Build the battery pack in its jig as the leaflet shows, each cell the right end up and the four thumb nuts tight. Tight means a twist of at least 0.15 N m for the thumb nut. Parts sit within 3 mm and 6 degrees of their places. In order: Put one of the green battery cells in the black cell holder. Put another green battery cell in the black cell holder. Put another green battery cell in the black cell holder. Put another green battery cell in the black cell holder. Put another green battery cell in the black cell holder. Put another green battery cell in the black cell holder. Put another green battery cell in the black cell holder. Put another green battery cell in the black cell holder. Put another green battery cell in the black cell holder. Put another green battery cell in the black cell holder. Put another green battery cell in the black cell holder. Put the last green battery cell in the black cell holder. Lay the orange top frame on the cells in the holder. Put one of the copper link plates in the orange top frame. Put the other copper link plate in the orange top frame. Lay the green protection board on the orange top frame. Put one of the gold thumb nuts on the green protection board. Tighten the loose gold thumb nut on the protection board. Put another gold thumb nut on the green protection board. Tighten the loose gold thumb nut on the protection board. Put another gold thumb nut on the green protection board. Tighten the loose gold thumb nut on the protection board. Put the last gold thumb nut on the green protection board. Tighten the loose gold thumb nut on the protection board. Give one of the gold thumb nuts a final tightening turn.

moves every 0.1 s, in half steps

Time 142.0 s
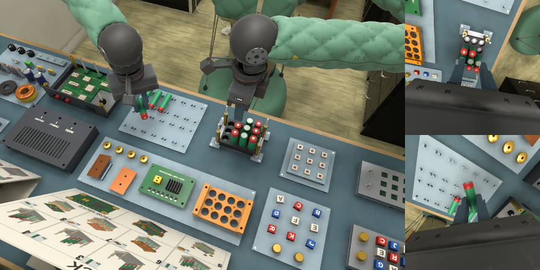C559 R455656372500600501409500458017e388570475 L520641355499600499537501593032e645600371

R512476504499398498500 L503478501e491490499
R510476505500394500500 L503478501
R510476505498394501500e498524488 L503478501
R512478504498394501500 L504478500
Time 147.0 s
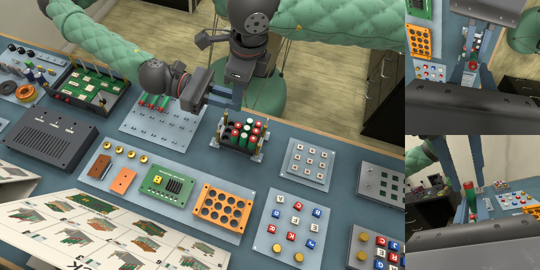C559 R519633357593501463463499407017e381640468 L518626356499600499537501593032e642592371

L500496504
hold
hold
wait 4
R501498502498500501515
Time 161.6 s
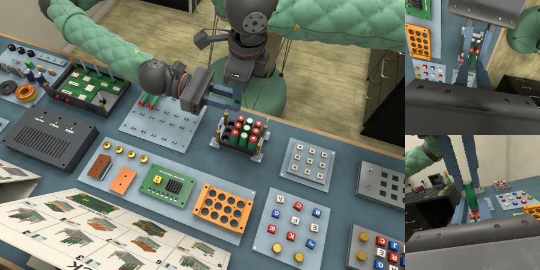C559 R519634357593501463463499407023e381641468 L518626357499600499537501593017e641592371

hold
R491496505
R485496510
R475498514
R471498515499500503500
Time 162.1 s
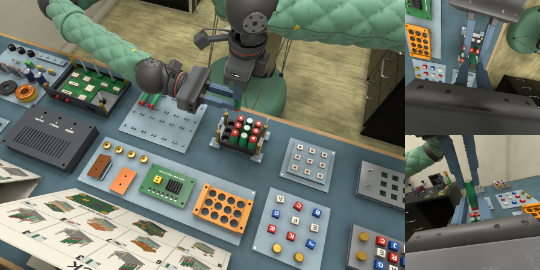C559 R516634358593501463463499407023e380642471 L518626357499600499537501593017e641592371

R468500516496494508500
R468500518493488515500e490480512
R467502521492486520500 L498498501
R463502522491484521500 L497500497
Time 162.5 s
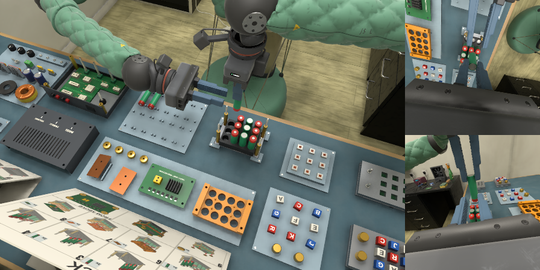C559 R509634362595508469469492405023e376637475 L518626357499600499537501593017e641592371

R460506524491482522500 L492504495
R460502524489482523500e493466509 L488504492
R457502527490482525500 L486504490
R455504529488480526500 L488504490
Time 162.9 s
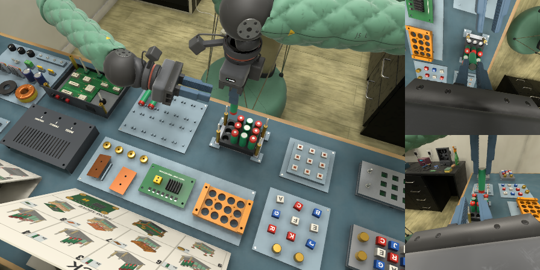C559 R500635366595521479483481403023e373629479 L515627355500600499537501593017e639591370

R454508530489480528500 L488508490
R455504528489480528500 L488506492
R451506529489478528500 L491506493
R453506528489478528500 L494508496
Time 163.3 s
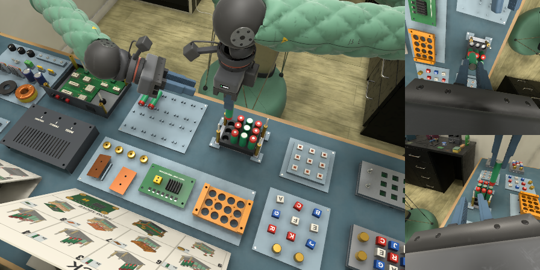C559 R490637372592538491502472404023e371623483 L513629352500600499537501593017e636592370

R453508528490478529500e501466502 L497514499
R455506528488478530500 L499518503e490520495
R459508526488478530500 L501522502
R458504524488478530500 L501520502
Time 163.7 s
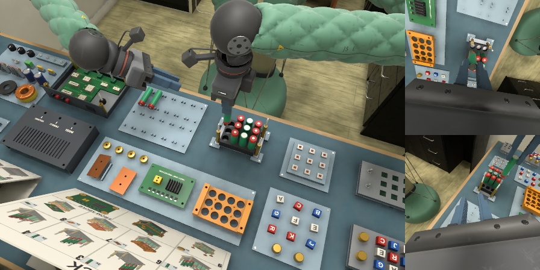C559 R480639377583556500523466409023e370614485 L512633352500600499537501593017e636595369

R462514523490478529500 L503530503
R461508521488478530500 L501530502
R467508519488478530500 L503530501
R470506518488478530500 L503530501
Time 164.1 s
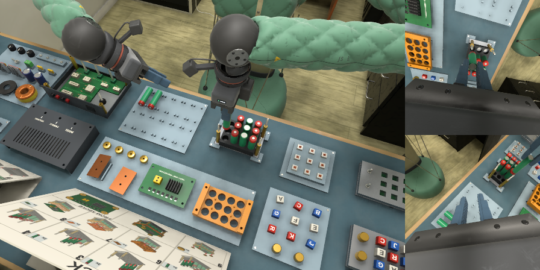C559 R472642381569572506544465417023e370609486 L512640352500600499537501593017e636598369

R478510517488476532500 L503528501
R483514513488478530500 L501528502
R485518512490478529500 L503528501e494514496
R485522512490478529500 L503526501
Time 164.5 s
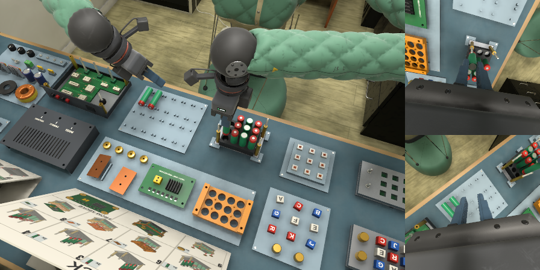C559 R467645384550586509564470429023e372604485 L512647352500600499537501593017e637601368

R487522511489480528500 L503520501
R486524509488480526500 L501518502
R485524510488480526500 L500510500
R486526509489480528500 L501504502
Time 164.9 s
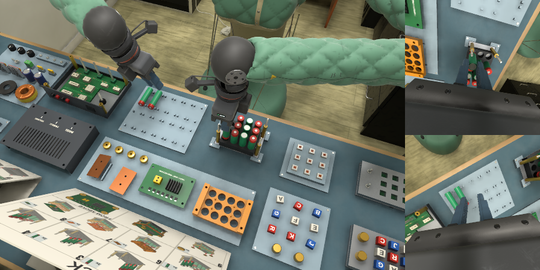C559 R464650385532594508578478442023e373601483 L512651352500600499537501593017e637603368

R486526509488482526500e510486486 L501504502
R488528509490482525500 L501504502
R488528509491482522500
R491526505491484522500 L501500502
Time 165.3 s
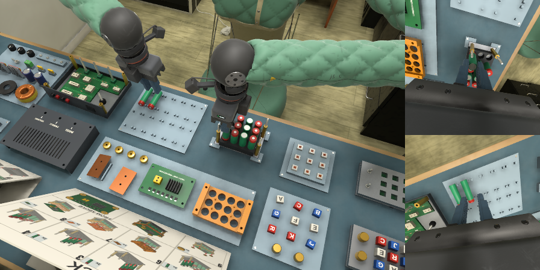C559 R461657387514599504588489454023e374597482 L512652352499600499537501593017e637603368

R493522503491486521500
R495522504492486520500
R495522504496490512500
R499522503
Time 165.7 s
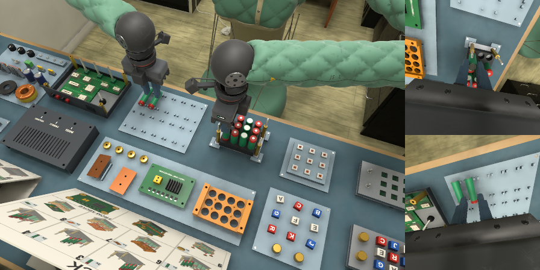C559 R460662387501600500593499463023e375597480 L512652352499600499537501593017e637603368

R501522502498500501500
R501520502
R501518502
R501516502e505510490
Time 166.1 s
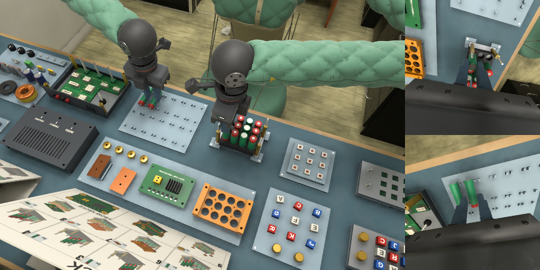C559 R460667387501600499593499463023e375599480 L512652352500600499537501593017e637603368

R503516501
R503514501
R503512501
R501510502
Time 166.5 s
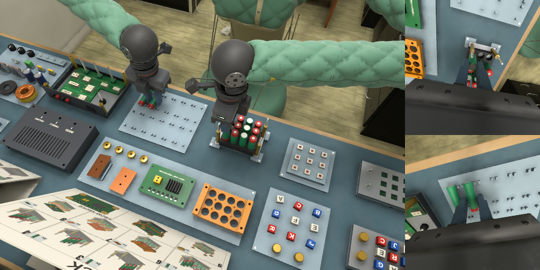C559 R460670387501600499593499463023e375600480 L512652352499600499537501593017e637604368

hold
hold
hold
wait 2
L503498501
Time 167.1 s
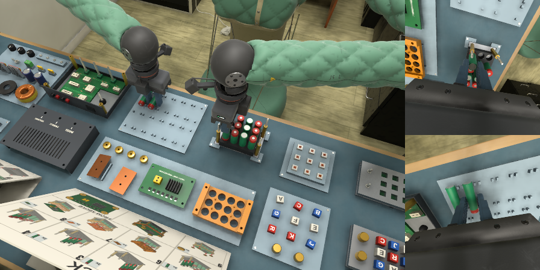C559 R460671387501600499593499463023e375601480 L512652352500600499537501593017e637604368

hold
hold
L501496502
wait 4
L499498503
hold
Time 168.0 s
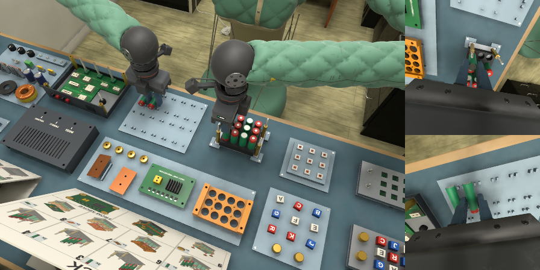C559 R460671387501600499593499463023e375601480 L512653352499600499537501593017e637604368

L500500504
L500502504
L501504502
L501506502
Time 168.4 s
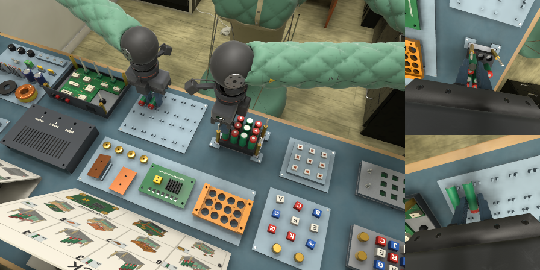C559 R460671387501600499593499463023e375601480 L512654352500600499537501593017e637604368

L501506502
L501508502
L501506502
L501506502
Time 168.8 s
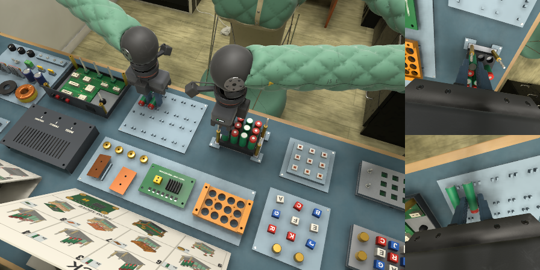C559 R460671387501600499593499463023e375601480 L512656352500600499537501593017e637605368

L501504502
L501502502
hold
hold
hold
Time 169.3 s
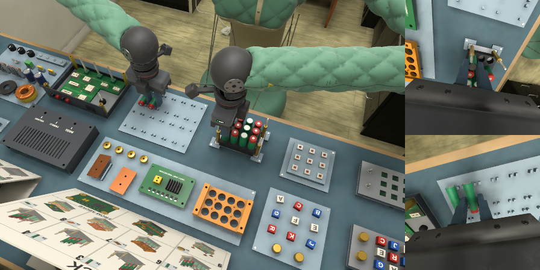C559 R460671387501600499593499463023e375601480 L512657352500600499537501593017e637606368

R501498502500500500477 L501496502500500500515
L501496502500500500507
hold
hold
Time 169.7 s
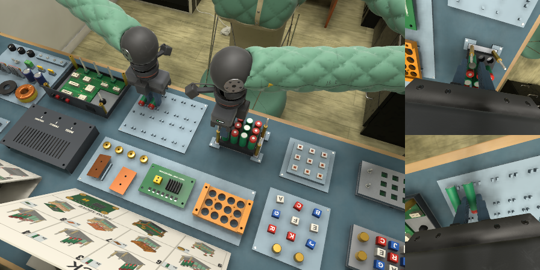C559 R460671387501600499593499463017e375601480 L512657352500600499537501593024e637606368

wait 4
R501484502 L501490502
R501472502 L501484502
R500460504 L501476502
R501458504501502497500 L501472502
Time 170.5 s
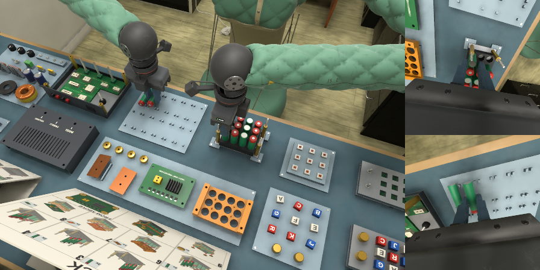C559 R460667387501600499593499463017e375599480 L512654352500600499537501593024e637605368

R504456500504506492500 L501468502
R508460499505512485500e503498497 L501466502e492488501
R511460496508514482500 L501466502
R515458494509516479500 L501466502500500500508
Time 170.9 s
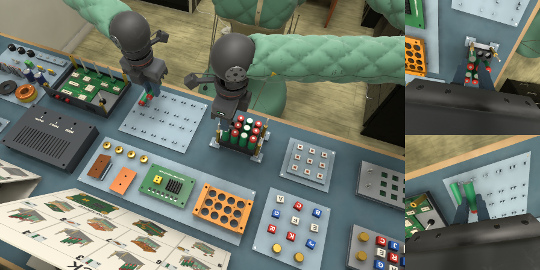C559 R461659387510600502590492457017e374597482 L512648352500600499537501593024e637601368

R517458494511516477500 L505466502
R516458492510518475500 L509468501
R518460491510518475500 L513466500
R522460490510520475500 L515464501
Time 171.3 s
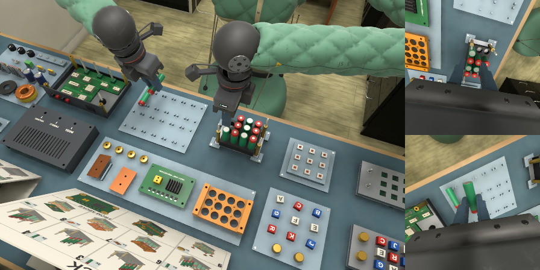C559 R465651385527596508581481445017e374599482 L513642352500600500537501593032e638599369

R522464492510520475500e501514491 L519464499
R522464490511520472500 L522464500
R522470490511520472500 L521466499
R524476489511522472500 L519468499
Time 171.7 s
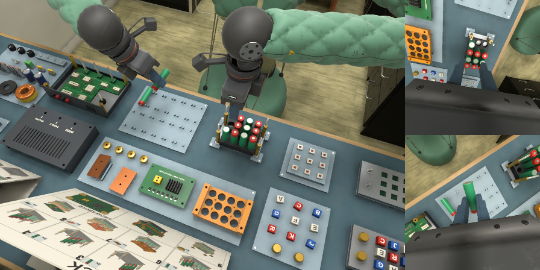C559 R469644383546588510568472432017e373602482 L517635352499600499537501593032e641596370

R527478488511522472500 L519468499
R532486488512522470500 L518470502
R534488487510522471500 L515476505
R537490484512522470500e502536489 L512478504
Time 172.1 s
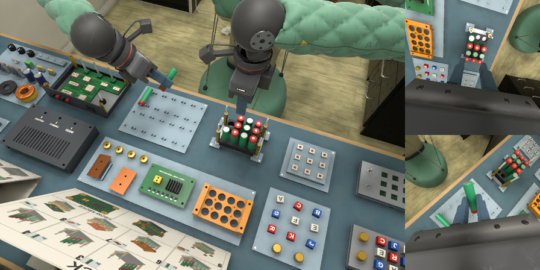C559 R475642380564577508550467420017e372608482 L521629352500600500537501593032e644594371

R540488481512522470500 L507484506e496496501
R542488480510522471500 L500490506
R542486482510522471500 L496492508
R542486482512522470500 L497492510
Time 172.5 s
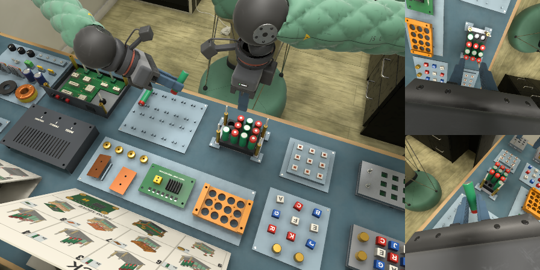C559 R483640376579561503529466411017e373614481 L521627352500600500537501593032e644593372

R545488479512522470500e507538485 L497492510
R547488476510522471500 L495494510e487504494
R545486477511522472500e508542482 L495494510
R545484477511522472500 L495490510
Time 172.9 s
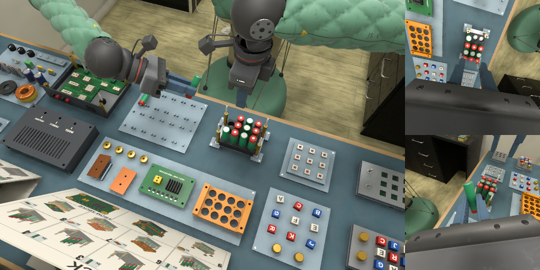C559 R493637371590543494508471405017e373619479 L520626354499600499537501593032e643592372

R544492479511522472500 L496500512
R541486478511520472500 L493492509
R541488478511520472500 L495494508
R541490478509520473500 L494494507
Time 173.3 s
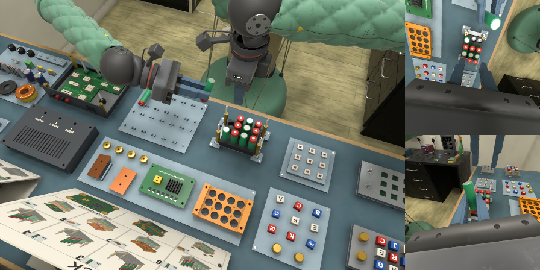C559 R502636366595526483489480403017e375628476 L519626356500600500537501593032e642592372

R538488482508520476500e513542484 L496496508
R538490482510520475500
R534490483509518478500 L500496506
R534496483509516478500
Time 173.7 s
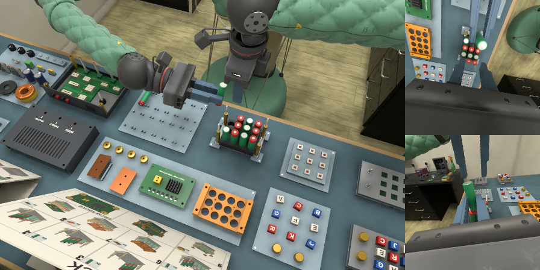C559 R509635362595511471473490404017e377636474 L518626357500600500537501593032e642591371

R530492484507516478500
R529496487508514480500
R526494490
R525496493 L501496502
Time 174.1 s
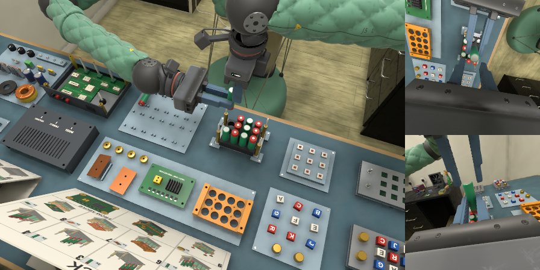C559 R515634358593501463463498407017e380643471 L518626357500600500537501593032e641591371

R521494494500502500500
R516496496
R508496499
R503496501
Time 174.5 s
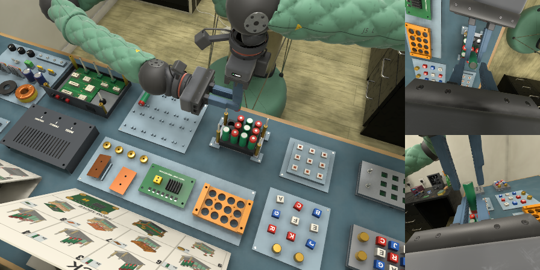C559 R519634357593501463463499407017e381642468 L518625356500600500537501593032e641591371

hold
hold
L500498504
L498500505500500500468
hold
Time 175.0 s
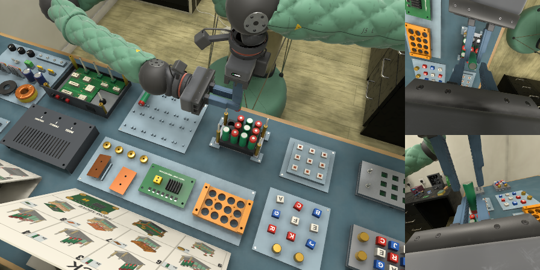C559 R519634357593501463463499407017e381642468 L518626357500600500537501593032e641591371

hold
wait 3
R499496503500500500515
R499496503500500500506
hold
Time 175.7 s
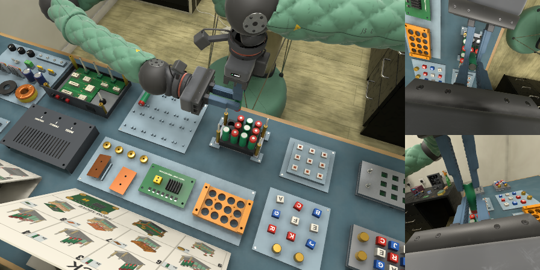C559 R519634357593501463463499407018e381642468 L518626357499600500537500593017e641591371

hold
R501498502
hold
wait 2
R491496505
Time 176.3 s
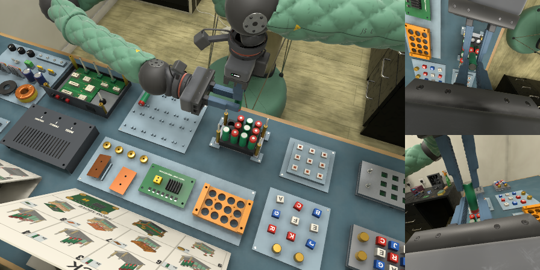C559 R519634357593501463463499407023e381642468 L518626357500600500537500593017e641591371

R482496509e495510508
R473496512
R469498514498498501500
R468498516496494508500
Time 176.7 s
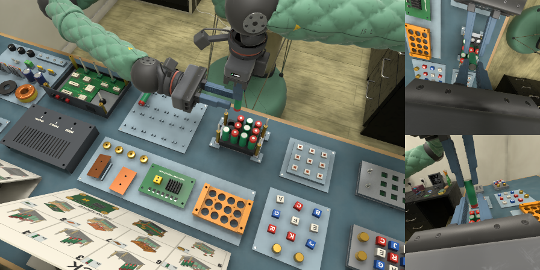C559 R513634359593502463463498407023e379642472 L518626357500600500537500593017e641592371

R465502520495488515500e489480515
R464500524492484518500 L499500503
R460502525491484521500 L497502503
R457506527491484522500 L495504504
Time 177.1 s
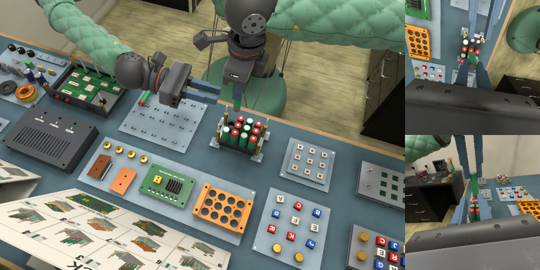C559 R505635363595512472474488404023e375637477 L517627357500600500537500593017e641592371

R453504528490482525500 L493502505
R449504530490480525500e489468515 L493504505
R445506529490480525500 L493506505
R445504531488480526500 L493506503
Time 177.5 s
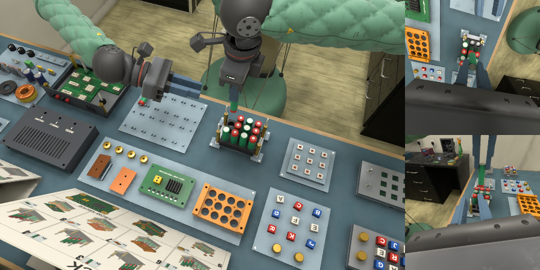C559 R494636369595528484490477403023e372629482 L516628357500600500537500593017e640592371

R446504533489480528500 L493506503
R446506533489480528500e493468511 L495508504
R446508533490478529500 L497510503
R445508531490478529500 L499512503
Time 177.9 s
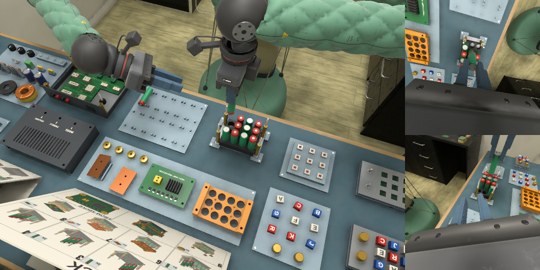C559 R482638376589545495510469405023e369622487 L514631358500600500537500593017e638594370

R448506528490478529500 L501514502
R450506527487478528500 L503520501
R452508526488478530500e500474500 L503524501e496512495
R453508528488478530500 L502528499
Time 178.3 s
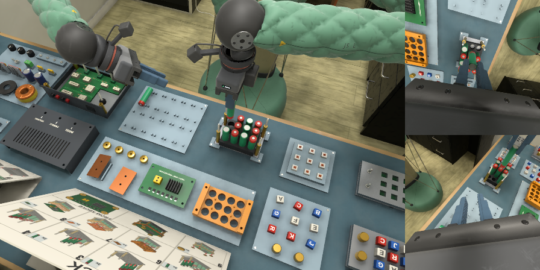C559 R471640381578563503531465412023e368617490 L514636358500600500537500593017e639596370

R459506526488476530500 L502528499
R462510525488476530500 L503532501
R468508518488478530500 L501528504
R474510516488478530500e508472486 L501530504
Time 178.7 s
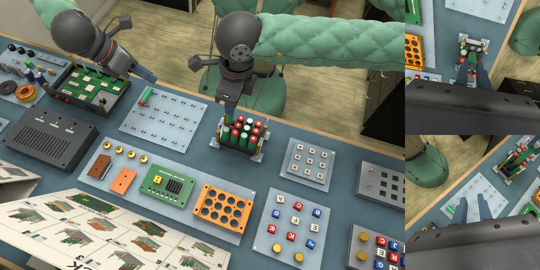C559 R463643385562578508552466422023e368611491 L514642358500600500537500593017e639598369

R481514513490478529500 L503528501
R483518513490478529500 L503526501
R483522511488478530500 L502526499
R482522509487480528500 L500520500
